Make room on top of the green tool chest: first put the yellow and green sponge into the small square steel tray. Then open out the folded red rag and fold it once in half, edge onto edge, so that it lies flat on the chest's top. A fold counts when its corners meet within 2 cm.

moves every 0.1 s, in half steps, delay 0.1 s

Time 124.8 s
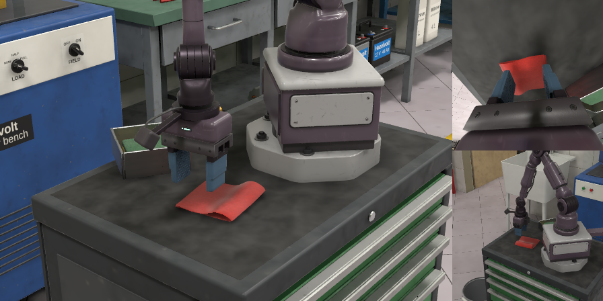C524 R490630509500600500414500550057e494510534

R498538500
R500536500
R500528500
R500520500
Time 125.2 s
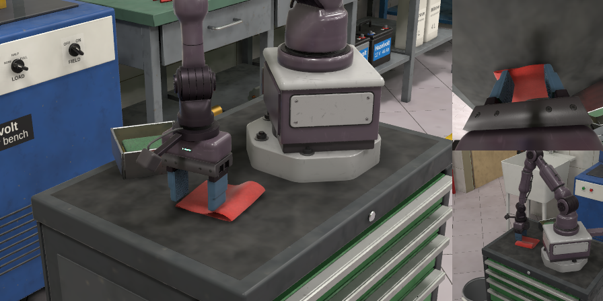C524 R490638509500600500413500549056e493516527

R500514500
R500510500
hold
R502506500500500500492
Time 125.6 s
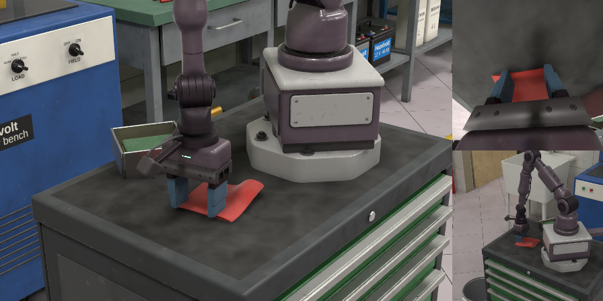C524 R490640509500600500413500549056e493518524

R504508499
R504506499500500502493
R506506497
R506506497
